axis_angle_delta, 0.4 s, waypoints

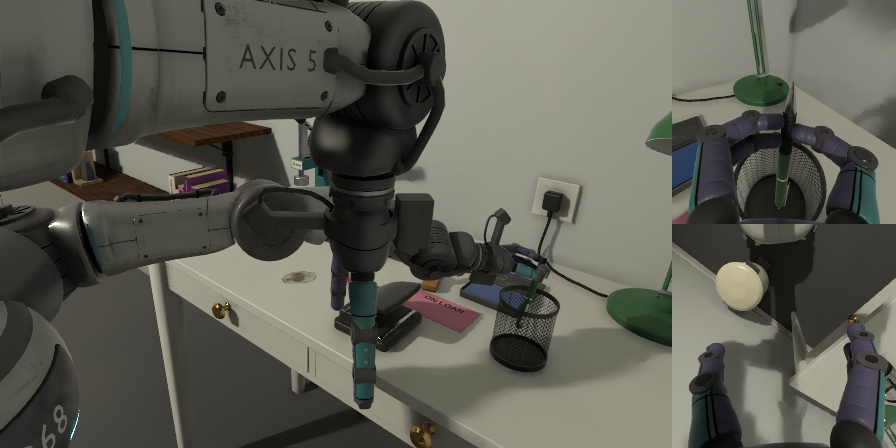R 326 7 256, 0 0 -100, 0 100 0, 83, tips 0 -50 96, 8 49 97, -8 49 97. L 628 308 150, 98 8 -18, 8 -100 0, 5, tips 0 10 84, 8 -6 84, -8 -6 84. Camera 290 -248 441, 8 92 -38, 100 -7 3

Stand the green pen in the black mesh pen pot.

right position: 0.0 0.0 -3.4
left position: 0.0 0.0 -3.3; gripper: 0.0; thumb: 0.0 -0.7 -0.4; index: 0.0 0.4 -0.3; middle: 0.0 0.4 -0.2
